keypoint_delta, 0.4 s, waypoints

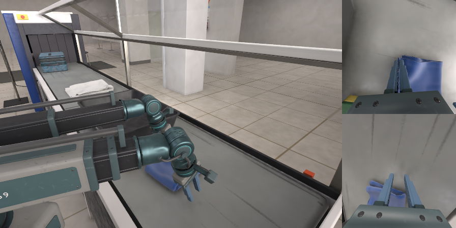R 69 491 453, 23 94 23, -65 33 -68, 30. L -9 491 688, 29 94 16, 82 -16 -55, 2. Camera 529, 0 42 91, 100 1 0

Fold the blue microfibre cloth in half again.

R500500500 L491496497513493505521494500
